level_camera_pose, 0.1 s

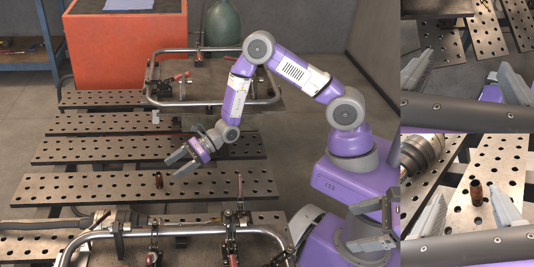R -89 837 982, -82 41 -40, -45 -2 89, 65. L 356 676 588, -68 66 32, 33 -11 94, 94. Camera 916, 0 58 82, 100 0 0
R478709496418541460455498589065 L589669397432566532533489594094

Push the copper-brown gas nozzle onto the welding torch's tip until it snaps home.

R473715496416541465461499592057
